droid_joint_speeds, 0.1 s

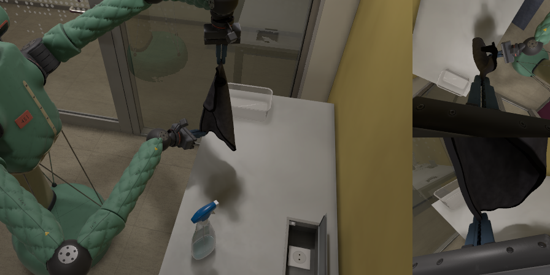R joints 78 31 -88 114 24 -41 61, 783 148 172, 62 69 -38, 74 -67 0, 3. L joints 118 32 -93 78 111 -106 -25, 847 160 523, 0 0 -100, -96 -28 0, 4. Torso joints 561. Camera 1016 -820 1220, -15 66 -73, 98 22 0

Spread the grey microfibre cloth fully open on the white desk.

[0.50, 0.07, -0.36, 0.03, 0.63, 0.11, -0.25, 1.00, 0.00, 0.15, -0.07, 0.21, 0.01, 0.08, 0.70, 0.95, -0.008]
